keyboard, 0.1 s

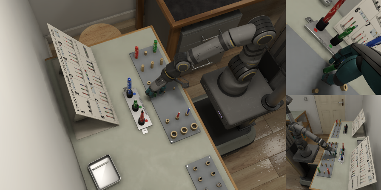R 99 1261 607, 0 100 0, -92 0 -39, 30, tips 13 18 105, 17 61 105, 4 61 105. Base. Camera 2148, 3 90 43, 100 -3 0

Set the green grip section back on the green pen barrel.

> a1 x6 thumb 0 3 0 index 0 -3 0 middle 0 -2 0
